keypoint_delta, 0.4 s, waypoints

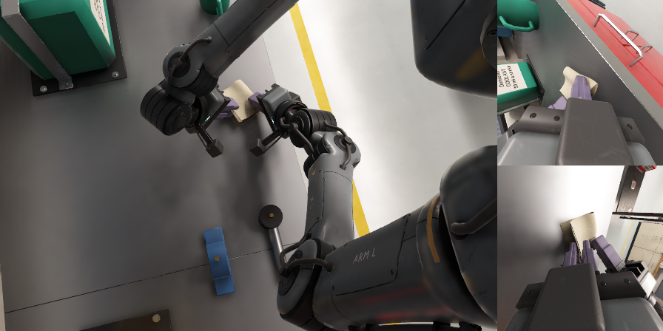R -28 841 374, 48 79 38, 62 -61 49, 13. L 32 853 399, -46 67 59, 41 74 -53, 0. Base. Camera 875, 2 96 28, 100 -2 0

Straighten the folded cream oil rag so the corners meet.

R483451487477515482481523485 L500500500 B500500500
